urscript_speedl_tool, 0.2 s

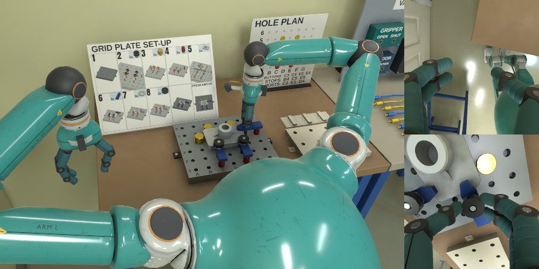R 168 695 890, 0 100 0, 12 0 99, 23, tips 0 -20 145, 12 19 146, -12 20 146. L -245 599 560, 0 100 0, 92 0 40, 54, tips 0 36 145, 12 -34 146, -12 -35 146. Base. Camera 787, 2 65 76, 100 -3 0

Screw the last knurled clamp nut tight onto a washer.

speedl(in_tool([0.006, 0.000, 0.000, 0.00, 0.01, 1.98]), a=5) # right
rq_move(240) # right
set_thumb([0.000, 0.000, 0.000]) # right
set_index([0.000, 0.000, 0.000]) # right
set_middle([0.000, 0.000, 0.000]) # right
speedl(in_tool([0.000, 0.000, 0.000, 0.00, 0.00, 0.00]), a=5) # left
rq_move(146) # left
set_thumb([0.000, 0.000, 0.000]) # left
set_index([0.000, 0.000, 0.000]) # left
set_middle([0.000, 0.000, 0.000]) # left
set_base([0.000, 0.000, 0.00])
